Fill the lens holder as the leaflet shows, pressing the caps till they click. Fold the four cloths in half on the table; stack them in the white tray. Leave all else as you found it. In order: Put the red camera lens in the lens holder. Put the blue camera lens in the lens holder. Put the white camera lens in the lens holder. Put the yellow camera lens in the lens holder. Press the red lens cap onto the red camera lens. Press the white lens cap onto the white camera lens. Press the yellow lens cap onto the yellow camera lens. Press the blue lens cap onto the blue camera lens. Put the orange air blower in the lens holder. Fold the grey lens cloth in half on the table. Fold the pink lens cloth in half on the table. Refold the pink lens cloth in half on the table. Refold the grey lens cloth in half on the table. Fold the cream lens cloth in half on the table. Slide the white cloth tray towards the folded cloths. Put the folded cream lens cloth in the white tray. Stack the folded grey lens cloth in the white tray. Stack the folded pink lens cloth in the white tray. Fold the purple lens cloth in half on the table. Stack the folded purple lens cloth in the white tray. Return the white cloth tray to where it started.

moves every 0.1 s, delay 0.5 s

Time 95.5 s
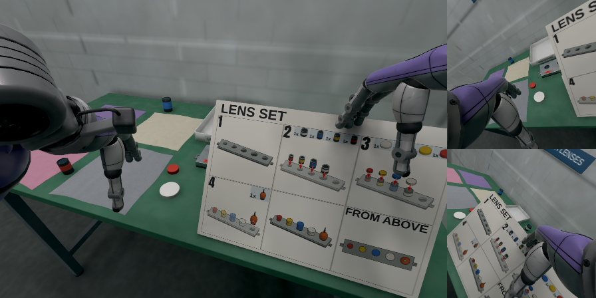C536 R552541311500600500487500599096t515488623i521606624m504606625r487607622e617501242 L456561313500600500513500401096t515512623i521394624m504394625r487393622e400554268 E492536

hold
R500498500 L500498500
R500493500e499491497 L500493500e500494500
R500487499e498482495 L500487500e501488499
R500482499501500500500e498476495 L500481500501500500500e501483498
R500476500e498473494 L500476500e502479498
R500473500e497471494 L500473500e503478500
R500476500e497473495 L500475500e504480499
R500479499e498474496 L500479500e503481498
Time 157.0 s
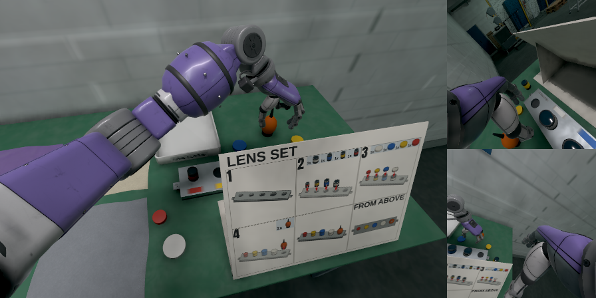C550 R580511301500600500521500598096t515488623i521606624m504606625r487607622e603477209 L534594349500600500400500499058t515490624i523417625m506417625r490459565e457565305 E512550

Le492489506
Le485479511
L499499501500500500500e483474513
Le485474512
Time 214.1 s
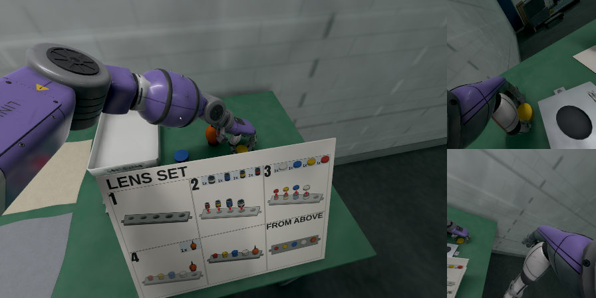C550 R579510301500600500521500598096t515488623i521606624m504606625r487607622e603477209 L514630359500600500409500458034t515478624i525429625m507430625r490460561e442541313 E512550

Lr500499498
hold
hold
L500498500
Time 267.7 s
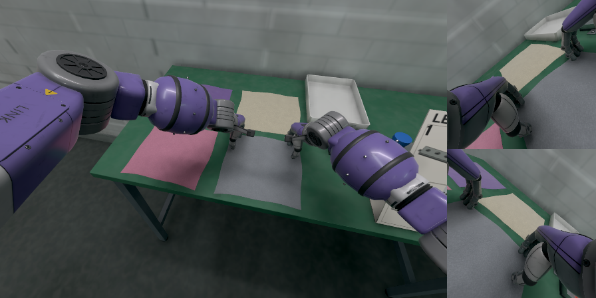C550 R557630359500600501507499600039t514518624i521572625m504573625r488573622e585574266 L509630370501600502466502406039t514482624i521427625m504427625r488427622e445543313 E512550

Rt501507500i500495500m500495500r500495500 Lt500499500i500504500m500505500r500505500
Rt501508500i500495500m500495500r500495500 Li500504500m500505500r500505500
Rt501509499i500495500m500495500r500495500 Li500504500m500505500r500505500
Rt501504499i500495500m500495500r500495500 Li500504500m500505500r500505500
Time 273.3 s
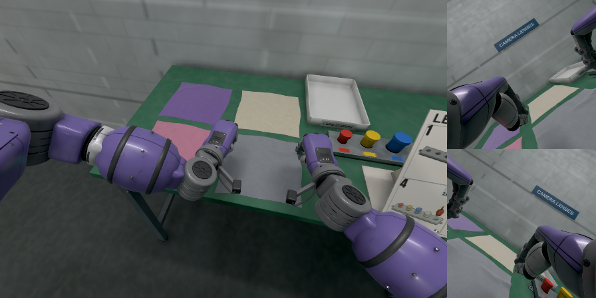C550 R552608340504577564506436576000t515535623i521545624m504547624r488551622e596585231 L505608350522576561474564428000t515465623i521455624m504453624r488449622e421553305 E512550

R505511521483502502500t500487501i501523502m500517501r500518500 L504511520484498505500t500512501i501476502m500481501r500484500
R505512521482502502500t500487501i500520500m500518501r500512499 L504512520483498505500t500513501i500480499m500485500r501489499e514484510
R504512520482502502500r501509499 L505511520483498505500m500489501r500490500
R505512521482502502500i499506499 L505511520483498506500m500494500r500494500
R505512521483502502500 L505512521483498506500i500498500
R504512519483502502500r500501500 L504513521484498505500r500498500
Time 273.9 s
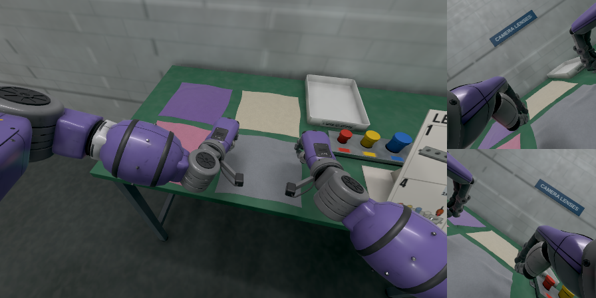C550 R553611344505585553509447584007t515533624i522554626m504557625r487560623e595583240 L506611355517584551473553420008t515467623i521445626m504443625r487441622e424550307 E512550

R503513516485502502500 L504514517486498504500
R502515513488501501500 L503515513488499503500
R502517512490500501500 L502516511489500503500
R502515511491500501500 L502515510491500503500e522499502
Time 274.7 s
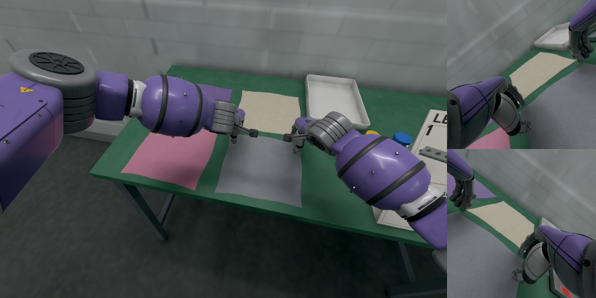C550 R557624358501600508515492599034t515522624i521571625m504571626r488572622e586574263 L509623369503600508472509404035t515478624i521428625m504429625r487428622e441543313 E512550

L500500501
hold
hold
hold
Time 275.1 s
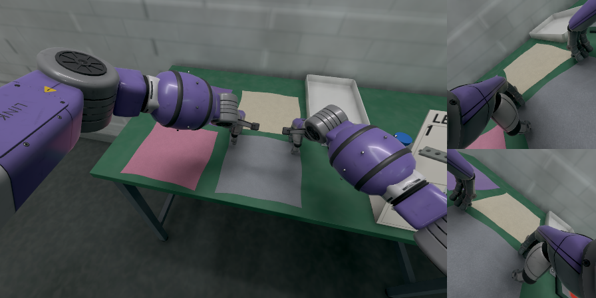C550 R557627361500600501515499599034t515522624i521571625m504571626r488572622e583573267 L510627371500600501472501404035t515478624i521428625m504429625r487428622e445542313 E512550

R499505499 L500506499
R499509499 L500511500
R499509500 L500510500
R500505501 L500505500
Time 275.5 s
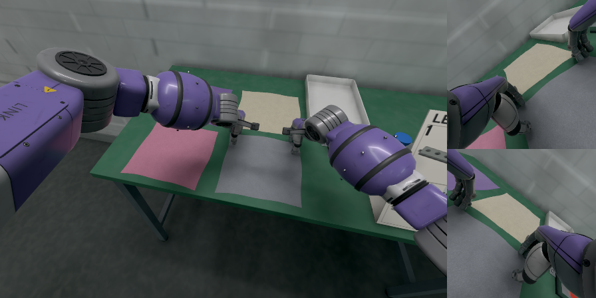C550 R557627361500600501515499599034t515522624i521571625m504571626r488572622e583573266 L510627371500600501472501404035t515478624i521428625m504429625r487428622e446543313 E512550

R500504500 L499504500
R500504500 L499504500
hold
R501504500
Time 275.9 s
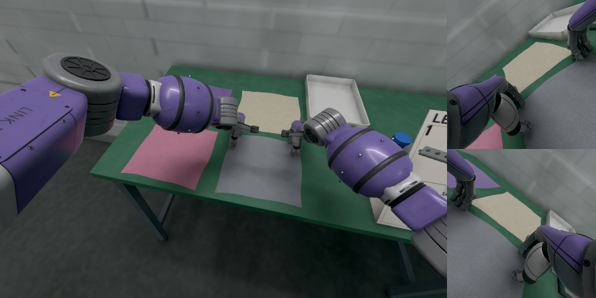C550 R557630361500600501515499599034t515522624i521571625m504571626r488572622e582574266 L510630371500600501472501404035t515478624i521428625m504429625r487428622e446545313 E512550

Rm500501499
Lt500499501
Rt500503500i500498500m500497500r500497500 Lt500498500i500502500m500502500r500503500
Rt500505500i500496500m500496500r500495500 Lt500496500i500504500m500504500r500505500
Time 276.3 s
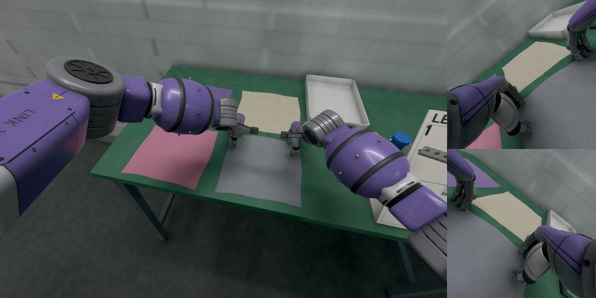C550 R557630361500600501515499599034t515522624i521571625m504571626r488572622e582575267 L510631371500600501472501404035t515478624i521428625m504429625r487428622e447545313 E512550

Rm500496500 Lt500495500i500504500m500504500r500505500
Rt500505500i500496500m500495500r500495500 Li500504500m500504500r500505500
Rt500506500i500496500m500495500r500495500 Li500504500m500504500r500505500
Ri500496500r500495500 Lt500494500i500504500m500504500r500505500
Rt500502499i500496500m500495500r500495500 Li500504500m500504500r500505500
Ri500496500m500495500r500495500 Lt500493499i500504500m500504500r500505500
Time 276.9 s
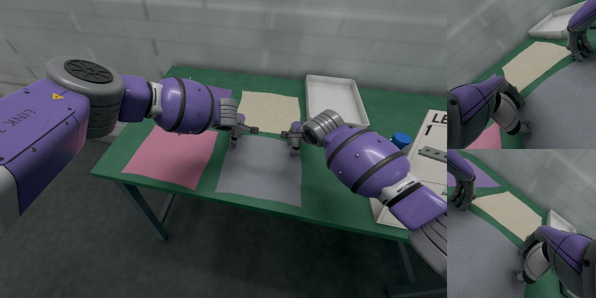C550 R557630361500600501515499599030t515523624i521569625m504568625r488569622e582575267 L510630371500600501472501404031t515477624i521431625m504431625r487431622e447545313 E512550

Ri500496500m500495500r500495500 L499505502t501492499i500504500m500504500r500505500
Rt500502500i500496500m500495500r500495500 Lt501491499i500505500m500504500r500505500
Rt500501500i500496500m500495500r500495500 Lt501496499i500505500m500505500r500506500
Ri500495500m500495500r500495500 Li500505500m500505500r500506500
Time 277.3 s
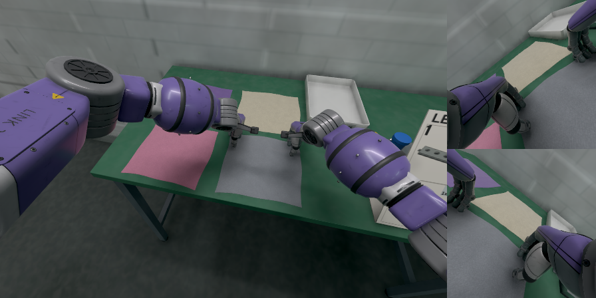C550 R557630361500600501515499599025t515524625i521564625m504563625r488563622e582575267 L510630371500600501472501404026t514476625i521436625m504436625r487437622e447545313 E512550

Ri500495500m500495500r500495500 Li500505500m500505500r500506500
R501504500i500495500m500495500r500495500 Li500505500m500505500r500506500
Ri500495500m500495500r500495500 Li500505500m500505500r500505500
Ri500495500m500494500r500496500 Li500506499m500505500
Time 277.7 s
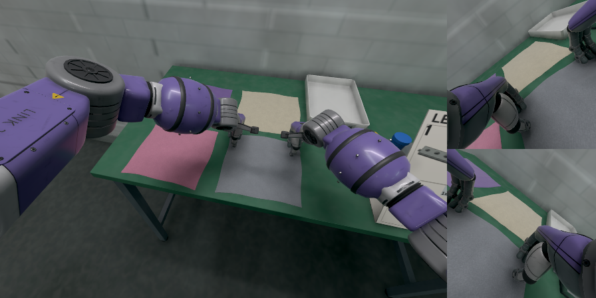C550 R557630361500600501515499599019t515523624i521559625m504556625r488556622e582575267 L510630371500600500472500404019t514476625i521442625m504442625r487444622e447545313 E512550

Ri500495499m500499499 Lt500496500i500507499m500505500
Rt500505500i500498499m500498499 Lt500493500i500504499m500501500
Rt501513498i500495498m501496498 Lt501484497i499506498m500503498
Rt502520495i499492496m501493497 Lt502476493i499510496m501506497
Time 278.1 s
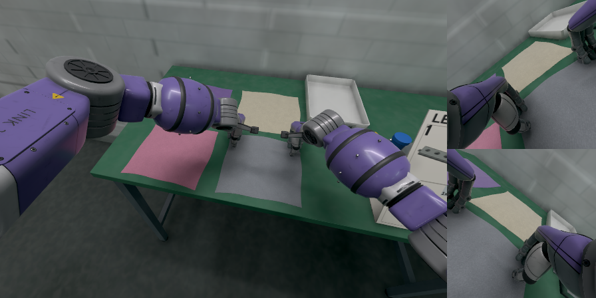C550 R557630361500600502515498599015t515523624i521554626m504553626r488551622e582575267 L510630371500600501472501404015t515477625i521446626m504447625r487451622e447545313 E512550

Rt502524493i499489496m501493497 Lt503474492i499511495m501507497
Rm500495498 Li499509496
Ri499491496m500496498 Lt502483494m500504499
Rt502519494i498490495m500495498 Lt502483494
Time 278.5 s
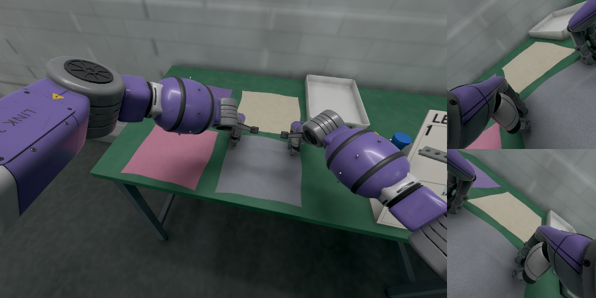C550 R557630361500600502514498599009t515526624i521548625m504550625r488547622e582575267 L510630371500600501472501404008t515474625i521452625m504451625r487453622e447545313 E512550

Rt502520493i498489495 Lt502483494i496509496
Lt502482494
Ri497490495
hold
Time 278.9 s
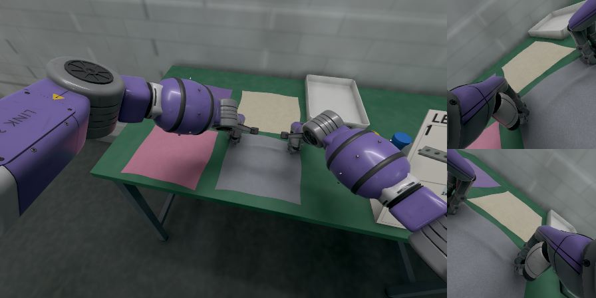C550 R557631361500600501515499599000t515533623i521545624m504546624r488547622e582575267 L510631371500600501472501404000t515462623i523456624m505456623r487453622e447545313 E512550

hold
Lt503482493
Ri501491496
hold
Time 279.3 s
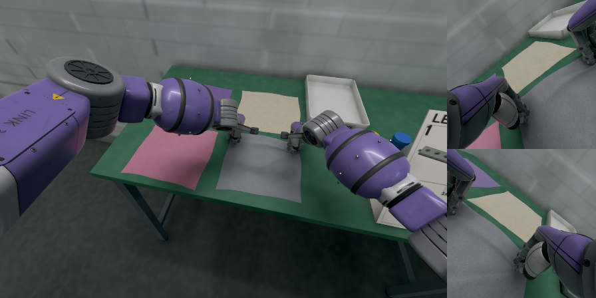C550 R557631361500600502515498599000t514536623i522545624m504545624r488547622e582575267 L510631371500600501472501404000t515462623i523456623m504456624r487453622e447545313 E512550

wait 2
Rt505519493 L499500501
L499497502
L500494502
L501493501499500500500m501504498
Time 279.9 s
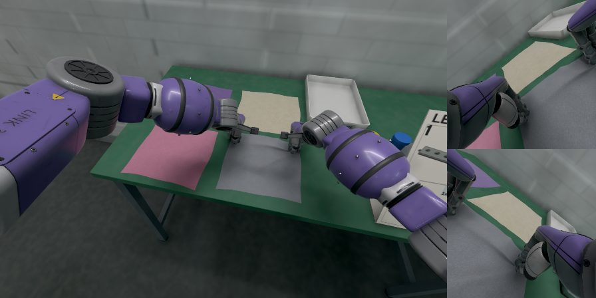C550 R557631361500600502515498599000t513535623i520543623m504545624r488547622e582575267 L510631371500600501472501404000t515462623i523456623m504456624r487453622e447545313 E512550

hold
hold
Li497505497m500500498r500496500
hold
hold
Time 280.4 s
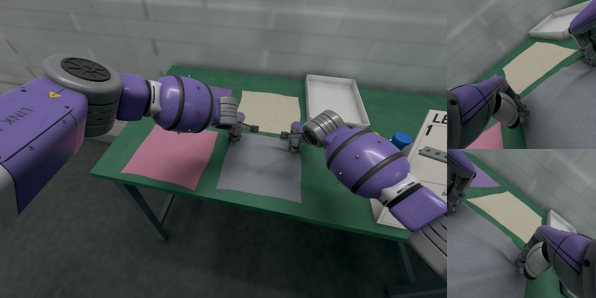C550 R557630361500600502515498599000t513535623i520543623m504545624r488547622e582575266 L510629371500600500472500404000t514461623i523456623m504456624r487453622e446544313 E512550

Li497508496
L500500501t502488495i497506497m500500499r500497500
L501500503499500501500t501502499i499495500m499490501r500491500
L502499505498500501500t500517501i500480501m499481502r500479501
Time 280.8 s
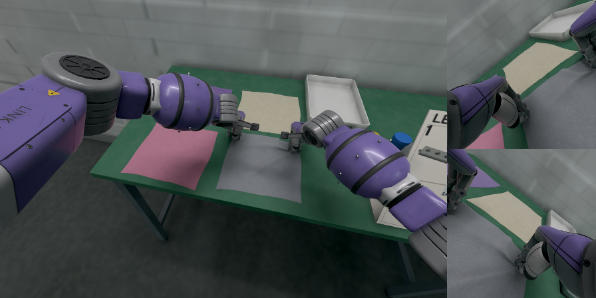C550 R557631361500600502515498599000t513535623i520543623m504545624r488547622e582575266 L510628371500600500472500404000t515459623i523453624m505454624r487450622e446544313 E512550

L501499505t500523502i500478501m500478501r500484500
L500500504499500500500i499479500
Lt500510501i499489500m500489500r500493499
L501502500
L501505500
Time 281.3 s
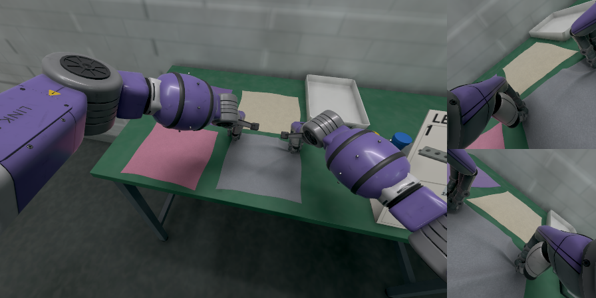C550 R557631361500600502515498599000t513535623i520543623m504545624r488547622e582575266 L510628372499600499472499404000t515459622i521449625m504448624r487444622e448544313 E512550

L500507500r500498500
L500506501
L500505501
L500505500
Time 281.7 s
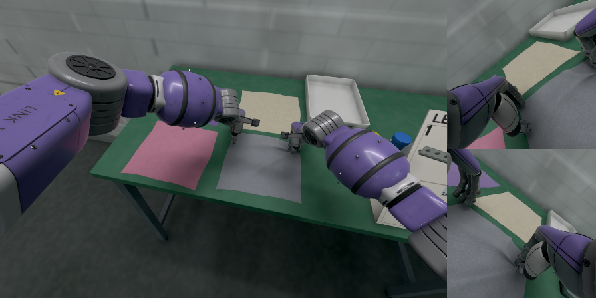C550 R557631361500600502515498599000t513535623i520543623m504545624r488547622e582575266 L510628373499600498472498404039t515481624i521426625m504427625r487428622e449544313 E512550

L500505500
hold
hold
L499505499
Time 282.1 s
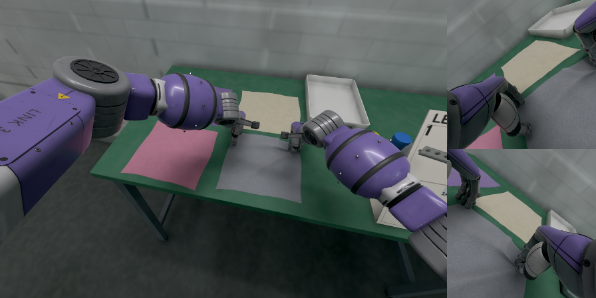C550 R557631361500600502515498599000t513535623i520543623m504545624r488547622e582575266 L510630373499600498472498404040t515481624i521426625m504425625r487425622e449546313 E512550

Li501497500
Lt500495500i500504500m500504500r500505500
hold
Lt500495500r500505500
Lt500496500i500504500m500504500r500505500
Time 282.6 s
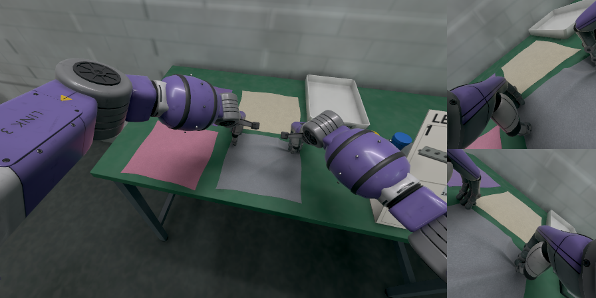C550 R557631361500600502515498599000t513535623i520543623m504545624r488547622e582575267 L510630374500600499472499404039t515481624i521427625m504427625r487425622e449546313 E512550

Lt500496500i500505500m500504500r500505500
Lt500496500m500504500r500505500
Lt500496500i501500500m500504500r500505500
Lt500496500m500504500r500505500
Lt500496500m500504500r500505500
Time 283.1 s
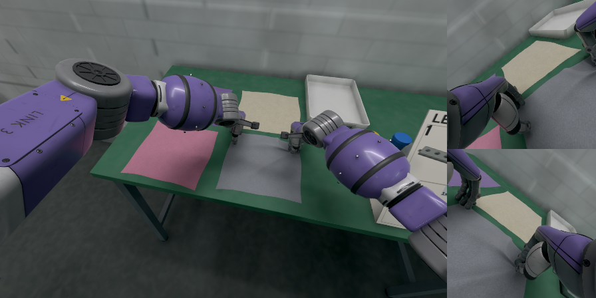C550 R557631361500600502515498599000t513535623i520543623m504545624r488547622e582575267 L510630374500600499472499404031t515476624i521428625m504430625r487431622e449546313 E512550

Lt500496500i500501500m500504500r500505500
Lt500496500i499500500m500504500r500505500
Lt500496500m500504500r500505500
Lt500496500m500504500r500506500
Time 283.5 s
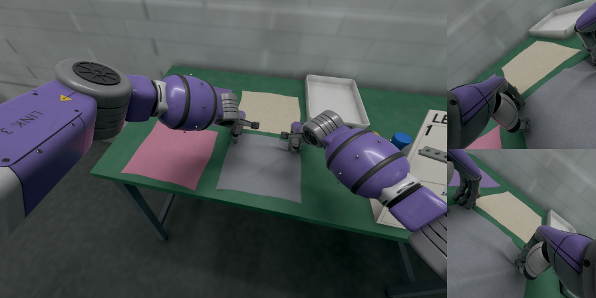C550 R557631361500600502515498599000t513535623i520543623m504545624r488547622e582575267 L510630374500600499472499404025t515471624i521429626m504435625r487437622e449546313 E512550

Lt500495500m500505500r500506500
L499504499500500500500t500494500i501500500m500505500r500506500
L499503499501500500500t500493499m500505500r500506500
Lt501498499m500505500
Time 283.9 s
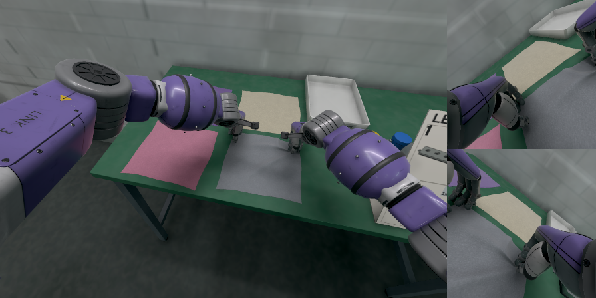C550 R557631361500600502515498599000t513535623i520543623m504545624r488547622e582575267 L510630374500600499472499404019t515468624i521428625m504440625r487443622e449546313 E512550

Lm500505500
Lm500505500
Lt500498499m500501500r500496500
Lt501485495i499507499m501502498r500490500
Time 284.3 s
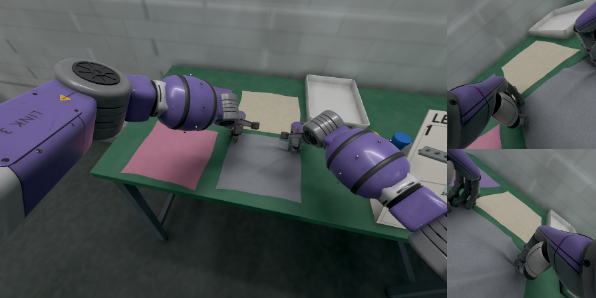C550 R557631361500600502515498599000t513535623i520543623m504545624r488547622e582575267 L510630374500600499472499404014t514465625i521427625m504445625r487450622e449546313 E512550

Lt503471488i499515496m501506496r500491500
Lt506462479i499523493m501510494
Lt504471483
Lt498516507i500495502m500497503r500503500
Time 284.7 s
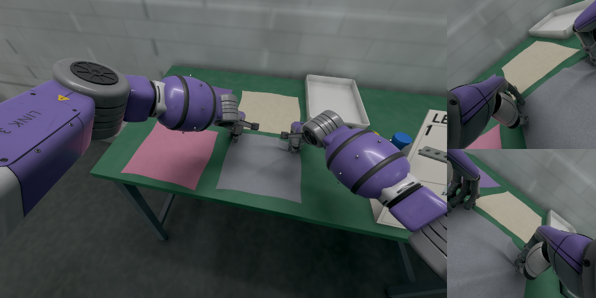C550 R557631361500600502515498599000t513535623i520543623m504545624r488547622e582575266 L510630373500600499472499404011t515466625i521428625m504451625r487453622e449546313 E512550

Lt498515508i500499502m499496504r500506500
Lt498513508m499496504
Li500501501r500506500
R500501500t504515495i500497498m500499499r499503501 L500501500t498514501i500502501m499485501r501491499
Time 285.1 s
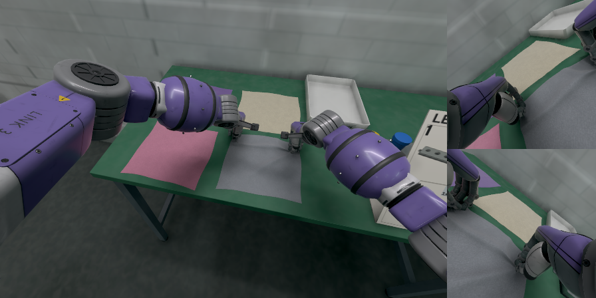C550 R557630361500600502515498599000t513535623i520543623m504545624r488547622e582575266 L510631373500600499472500404000t517443616i521437623m505457621r487444622e449546313 E512550

R500498500t503497501i502517505m499517503r498517502e503497501 L500498499t499520500i500496501m499477500r500485500e500495502
R500495500t502476502i501540504m500533503r498535501e504495502 L500495499t499524500i500488501m499477502r500480500
R501492500t502467502i500545502m500540501r499534500 L500492500501500500500t500522500i500482500m501483500r500481500
R499492495t500471500i499531498m501528498r501522498 L498493493t500520500i500482499m501481500r500480500
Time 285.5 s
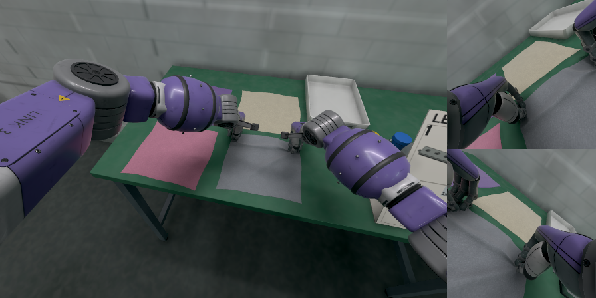C550 R557631361500600502515498599000t513535623i520543623m504545624r488547622e582575266 L510631373500600500472500404000t516454624i521437625m504455624r487449622e449546313 E512550

R496495484499501500500t500486499m501515497r502512498 L495496481500499500500t500519500i500483499m501481499r501485500
R495496476m501505499r502507499 L493497472500498500500i500489500m500485500r500486500
R495497473500502500500m500502500 L494496469m500492500
R495497473 L495496468500499500500e484494499
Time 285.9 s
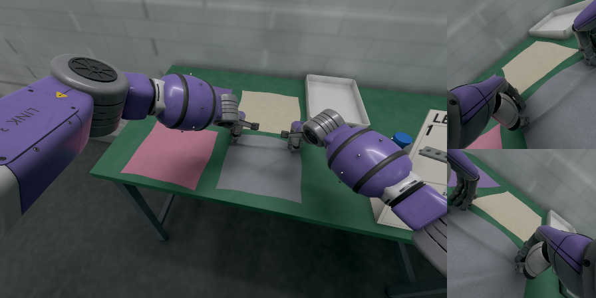C550 R557629361500600501515499599028t515525625i522568628m503568628r486571624e583573267 L510629373500600500472500404028t515474624i521431626m503432626r487433622e448544313 E512550

R494497472499501500500 L495496469499498500500
R496497478499501500500 L496497476r500499500
R498499490 L498499489
L500501497
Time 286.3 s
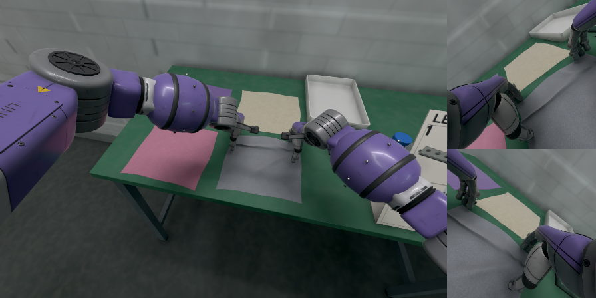C550 R555626353500600501516499599070t515504624i521590625m504589625r488589622e588575261 L508627364500600501474501404068t515495624i521411625m504412625r488413622e440542313 E512550

hold
L500501500500500500500
hold
hold
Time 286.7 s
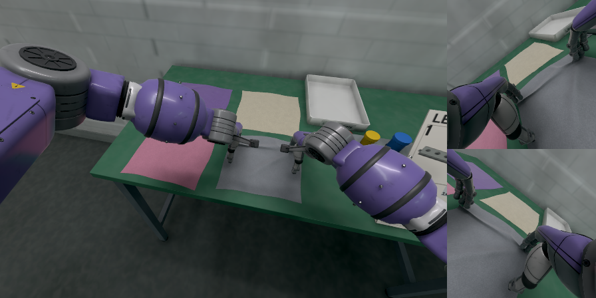C550 R553625343500600501518499598070t515504624i521590625m504590625r488590622e591577256 L506625353500600501476501403071t515496624i521410626m504410625r487410622e435541312 E512550

hold
R500505500 L499504499
R500508500 L499508498
R500510499 L498510497
